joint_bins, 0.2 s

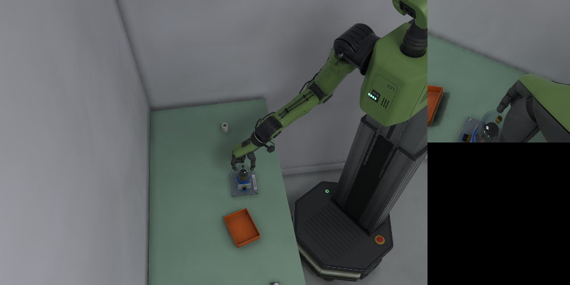R joints -10 19 111 -66 52, 444 -277 130, 13 17 -98, 78 -62 0, 32, tips 16 14 126, 16 77 126, 6 44 72, -10 40 64. Torso joints 854. Camera 966 388 1478, -30 -50 -81, -80 60 -7

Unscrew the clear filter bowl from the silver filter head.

127 128 124 135 133 136 127 120 128 127 139 128 128 128 129 128 128 130 128
